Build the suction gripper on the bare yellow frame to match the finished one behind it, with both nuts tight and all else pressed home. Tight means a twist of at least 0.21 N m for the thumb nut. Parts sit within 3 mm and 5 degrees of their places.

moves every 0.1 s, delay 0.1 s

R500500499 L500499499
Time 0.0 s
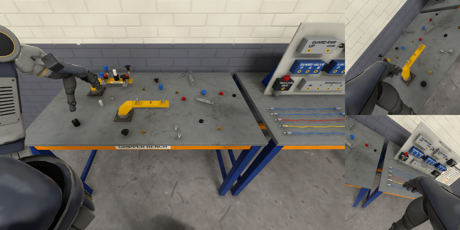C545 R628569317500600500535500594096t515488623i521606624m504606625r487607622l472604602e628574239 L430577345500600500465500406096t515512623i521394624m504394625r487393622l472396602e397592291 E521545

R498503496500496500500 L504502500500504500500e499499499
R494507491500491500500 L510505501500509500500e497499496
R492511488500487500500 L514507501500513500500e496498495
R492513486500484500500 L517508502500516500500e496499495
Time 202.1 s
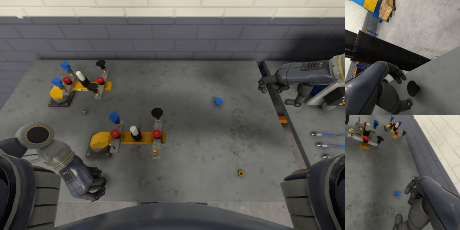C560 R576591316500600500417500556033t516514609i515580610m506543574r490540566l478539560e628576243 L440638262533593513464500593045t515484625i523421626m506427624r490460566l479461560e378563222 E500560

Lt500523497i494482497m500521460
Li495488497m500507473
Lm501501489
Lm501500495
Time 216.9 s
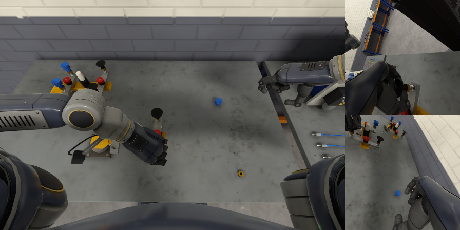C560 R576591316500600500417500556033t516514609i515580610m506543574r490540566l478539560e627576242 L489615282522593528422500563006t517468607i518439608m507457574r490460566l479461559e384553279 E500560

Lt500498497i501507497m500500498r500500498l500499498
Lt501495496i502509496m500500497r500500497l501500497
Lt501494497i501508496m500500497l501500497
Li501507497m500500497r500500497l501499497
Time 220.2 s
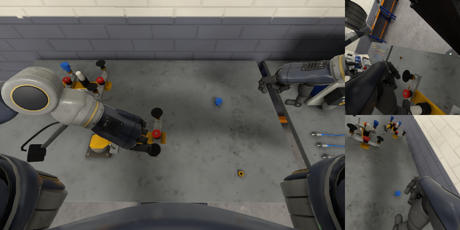C560 R576590316500600500417500556033t516514609i515580610m506543574r490540566l478539560e628576243 L471599287512596526408500540033t515486609i515420610m506456575r490460566l478461559e375550247 E500560

L454493516495483502500e501500454
L454493516496483502500e504498461
L454493516496483502500e505497469
L454493515495483501500e505497475
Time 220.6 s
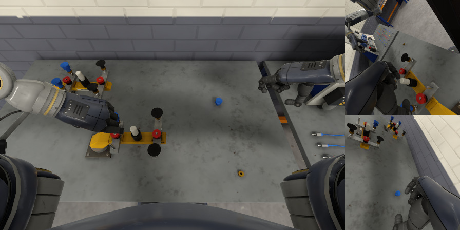C560 R576591316500600500417500556033t516514609i515580610m506543574r490540566l478539560e628576243 L453597293505597523402500519033t515486609i515420610m506457574r490460566l478461559e376550232 E500560

L454494514495484501500e505495481
L454494514495484501500e504494485
L454494515496484500500e504494491
L454494515496483500500e503494494
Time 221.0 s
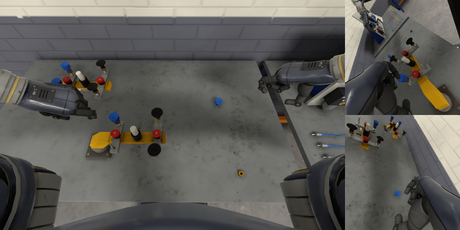C560 R576591316500600500417500556033t516514609i515580610m506543574r490540566l478539560e628576243 L430594300499599515400500491033t515486609i515420610m506457574r490460566l478461559e379548222 E500560

L454493515495483500500e502492498
L454493515495484499500e501492502
L455493514496484499500e500495503
L455492514496483499500e500493503
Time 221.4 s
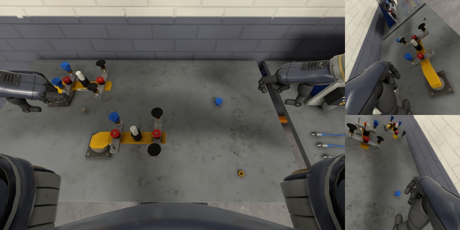C560 R576590316500600500417500556033t516514609i515580610m506543574r490540566l478539560e628576243 L410591306498600507406501467033t515486609i515420610m506457574r490460566l478461559e379545222 E500560

L455493513496484499500e499493507
L458495513497485499500e498496510
L468502510498488499500e498500509
L480508506498492500500
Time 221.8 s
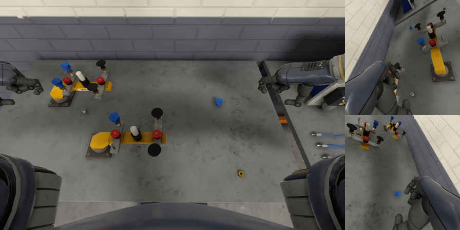C560 R577591316500600500417500556033t516514609i515580610m506543574r490540566l478539560e628576243 L393589311500600502415501447033t515486609i515420610m506457574r490460566l478461559e379544224 E500560

L492506502
L498502500
hold
hold
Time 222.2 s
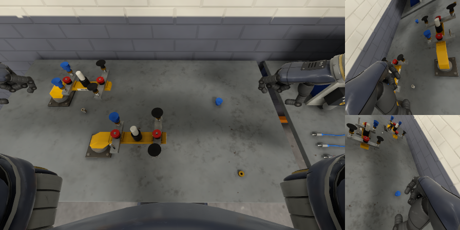C560 R576590316500600500417500556033t516514609i515580610m506543574r490540566l478539560e628576243 L388591313500600500419500441033t515486609i515420610m506457574r490460566l478461559e378544226 E500560

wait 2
B500502500
B500509500
B500519500
B500528500
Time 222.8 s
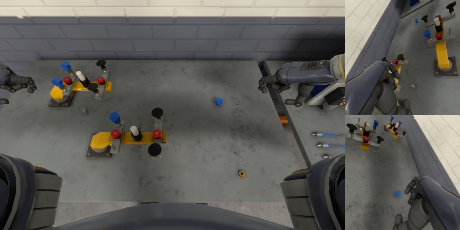C560 R576591316500600500417500556033t516514609i515580610m506543574r490540566l478539560e627576243 L387591313499600500419499442033t515486609i515420610m506457574r490460566l478461559e377544226 E500560

B500537500
L496501499 B500545501
B500552501
B501557501
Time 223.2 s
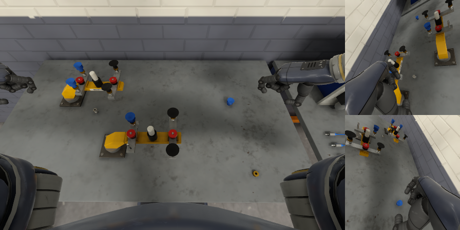C560 R576590316500600500417500556033t516514609i515580610m506543574r490540566l478539560e624576243 L387591313499600500419500442033t515486609i515420610m506457574r490460566l478461559e375544226 E500560

B501561500
B500564500
B500565500
B500564501
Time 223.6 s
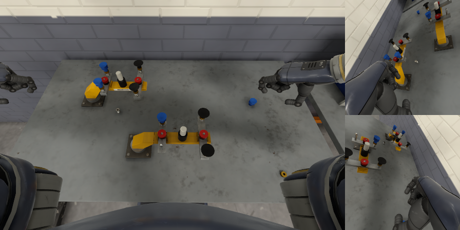C560 R576590316500600500417500556033t516514609i515580610m506543574r490540566l478539560e627576242 L388591313499600500419499442033t515486609i515420610m506457574r490460566l478461559e378544226 E500560

B500562501
B500559501
B501554500
B501547500
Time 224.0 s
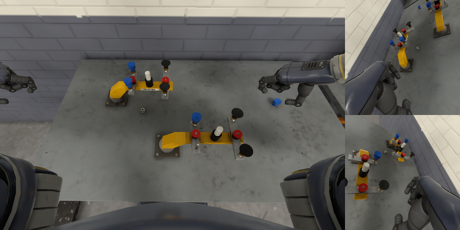C560 R577590316500600500417500556033t516514609i515580610m506543574r490540566l478539560e626576243 L388591313500600500419500442033t515486609i515420610m506457574r490460566l478461559e376544226 E500560

B500540500
B500532500
B500523500
B500513501
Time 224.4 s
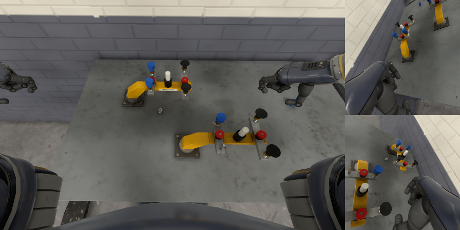C560 R577590316500600500417500556033t516514609i515580610m506543574r490540566l478539560e628576242 L388591313500600500419500442033t515486609i515420610m506457574r490460566l478461559e378544226 E500560

hold
hold
hold
hold
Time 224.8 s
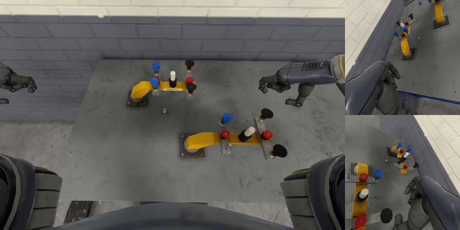C560 R577590316500600500417500556033t516514609i515580610m506543574r490540566l478539560e628576243 L388591313499600500419500442033t515486609i515420610m506457574r490460566l478461559e378544226 E500560

hold
R489497501500506500500
R480496504500512500500
R473499507500515500500
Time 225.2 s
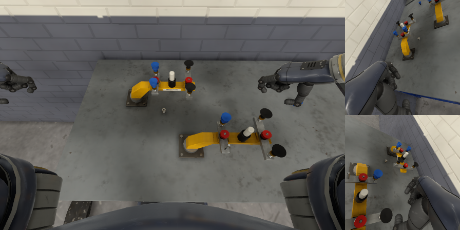C560 R575590316500600500419500559033t516514609i515580610m506543574r490540566l478539560e628576243 L388591313500600500419500442033t515486609i515420610m506457574r490460566l478461559e378544226 E500560

R470503508500517500500
R468505508501518500500e503483516
R468505507501518500500
R468505507500518501500
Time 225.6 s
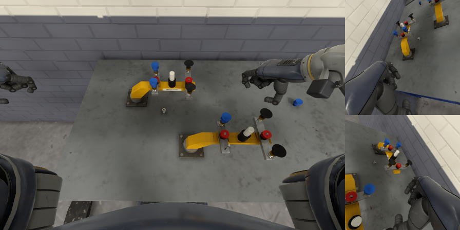C560 R560591320501600500439500579033t516514609i515580610m506543574r490540566l478539560e629568252 L388591313500600500419500442033t515486609i515420610m506457574r490460566l478461559e378544226 E500560

R467505508500518501500
R468505508500518500500
R468505508500518500500
R468505508500518500500e481475554
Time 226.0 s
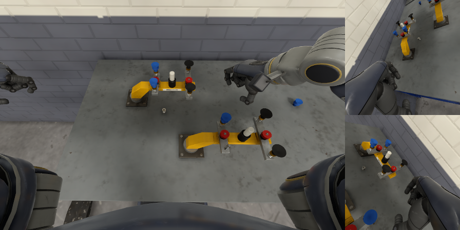C560 R548593324501600500459500591033t516514609i515580610m506543574r490540566l478539560e627561266 L388591313500600500419500442033t515486609i515420610m506457574r490460566l478461559e378544226 E500560

R467505508501518501500e473476555
R467505508501518501500
R467505508501518500500
R467504508500518500500
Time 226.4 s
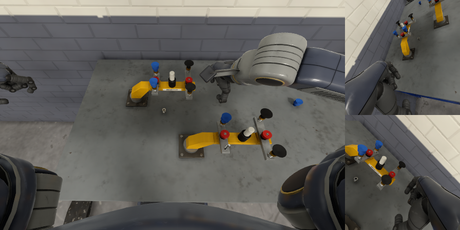C560 R532596328500600500488500599033t516514609i515580610m506543574r490540566l478539560e611549295 L388591313500600500419500442033t515486609i515420610m506457574r490460566l478461559e378544226 E500560

R468504508500518500500
R468505507500518500500e449492538
R468505507501518500500e448493532
R469505508501518500500e448494526
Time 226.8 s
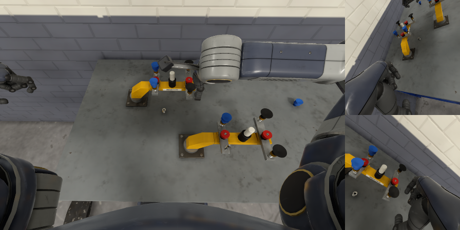C560 R517598331501600500515500599033t516514609i515580610m506543574r490540566l478539560e589546311 L388591313500600500419500442033t515486609i515420610m506457574r490460566l478461559e379544225 E500560

R469505508500518500500e448487519
R469505508500518500500e448478512
R468505508500518501500e450484508
R468506508500517501500e450490505
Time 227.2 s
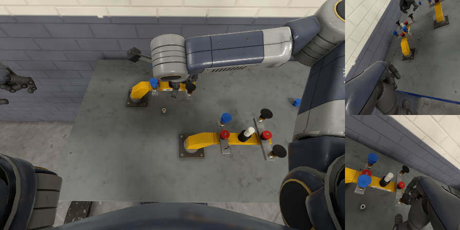C560 R505601335501600500538500592033t516514609i515580610m506543574r490540566l478539560e572541317 L388591313500600500419500442033t515486609i515420610m506457574r490460566l478461559e379544225 E500560

R471507507500517500500e452496503
R478510505501514500500
R486513502501510500500
R495509501
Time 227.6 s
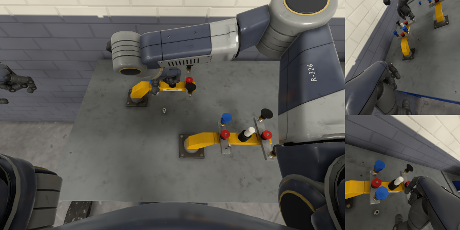C560 R492605338501600500561499579033t516514609i515580610m506543574r490540566l478539560e550541318 L388591313500600500419500442033t515486609i515420610m506457574r490460566l478461559e379544225 E500560

R500503500500501501500
hold
hold
hold
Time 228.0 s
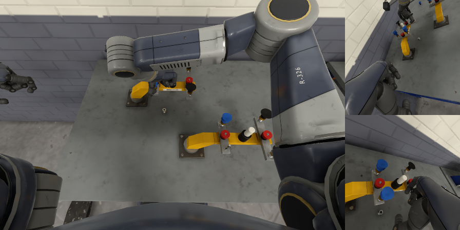C560 R491607338500600500563500578033t516514609i515580610m506543574r490540566l478539560e550541318 L388591313500600500419500442033t515486609i515420610m506457574r490460566l478461559e379544225 E500560

hold
R502499499
hold
hold
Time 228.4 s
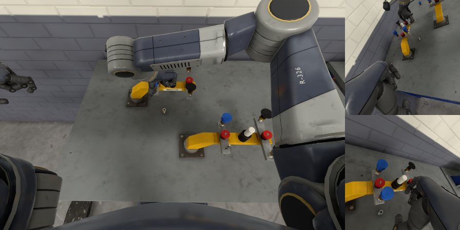C560 R491606338500600500563500578033t516514609i515580610m506543574r490540566l478539560e550541318 L388591313500600500419500442033t515486609i515420610m506457574r490460566l478461559e379544225 E500560

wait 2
Rt500500501i500501502m500500501
Rt501496507i501506509m499501511
Rt502488513i502516514m498510532
Rt499479513i506522511m499538546
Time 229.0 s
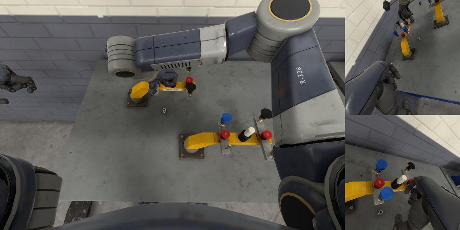C560 R491606338500600500563500578038t516511613i516585616m506543581r490540566l478539560e550541318 L388591313500600500419500442033t515486609i515420610m506457574r490460566l478461559e379544225 E500560

Rt499479507i505514506m501559538
Rt499487502i506505502m502545519
Rt500496500i504502500m502526502
Rt500498499m500511499
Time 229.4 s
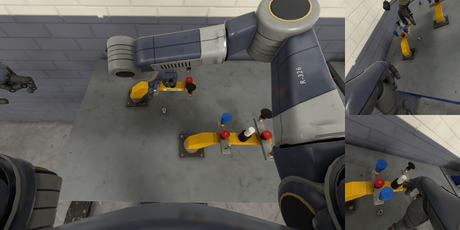C560 R491606338500600500563500578096t516489623i522603625m506597626r490540566l478539560e550541318 L388591313500600500419500442033t515486609i515420610m506457574r490460566l478461559e379544225 E500560

hold
hold
hold
R501503498t499510502i500495500m500493500
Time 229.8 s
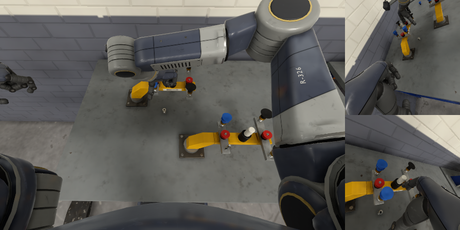C560 R491606338500600500563500578096t515487622i524604625m506606625r490540566l478539560e550541318 L388591313500600500419500442033t515486609i515420610m506457574r490460566l478461559e379544225 E500560

R501506498t500516502i500489500m500488500
R502510498i500490500m500488500
R502513499m500488500
R502516499t500506500i500492499m500488500
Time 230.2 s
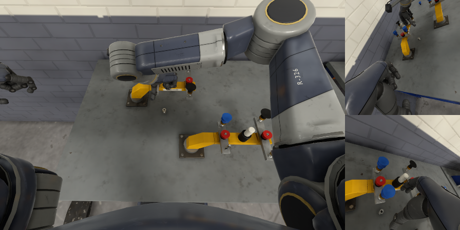C560 R491611338500600500563500578074t515503626i524592626m506592625r490540566l478539560e550544319 L388591313500600500419500442033t515486609i515420610m506457574r490460566l478461559e379544225 E500560

R501518499t500502498i500489499m500488500e496507501
R501520498t499501498i500489500m500488500
R502520498t500508499i500488500m500488500
R502522499t500512500i500488500m500488500
